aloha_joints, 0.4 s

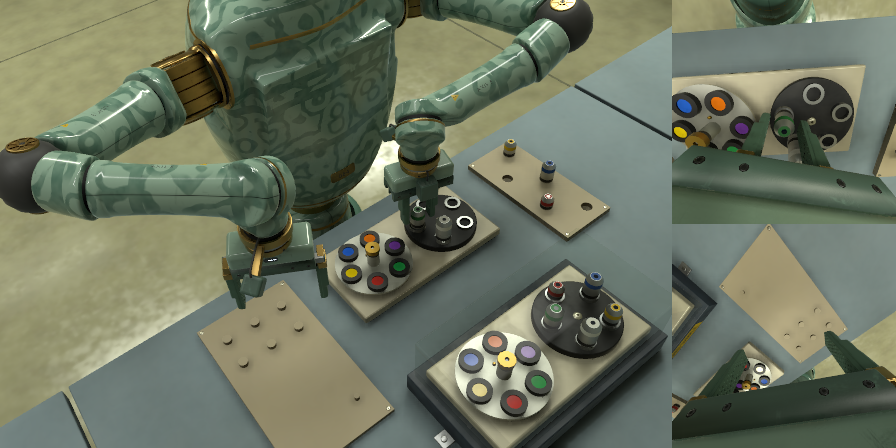R joints 130 62 -114 116 -109 106 -133, 431 -299 1042, 0 0 -100, -49 -87 0, 108. L joints 104 17 -105 119 116 -91 -69, 353 26 921, -1 0 -100, 29 96 0, 39. Torso joints 299. Camera 936 -494 1764, -58 34 -74, 58 81 -8
[1.818, 0.293, -1.826, 2.070, 2.021, -1.587, -1.199, 0.36, 2.265, 1.079, -1.985, 2.026, -1.906, 1.851, -2.321, 0.98, 0.299]

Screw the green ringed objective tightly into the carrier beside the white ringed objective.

[1.882, 0.275, -1.888, 2.067, 2.026, -1.497, -0.739, 0.36, 2.265, 1.079, -1.984, 2.026, -1.905, 1.851, -2.321, 0.98, 0.299]
